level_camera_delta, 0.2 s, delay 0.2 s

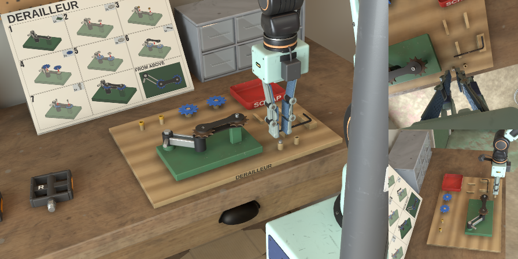R 125 603 941, 0 100 1, 93 0 38, 17. Base. Camera 1555, -5 53 84, 100 9 0

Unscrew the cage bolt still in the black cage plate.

R479458505499572500500 B500500500
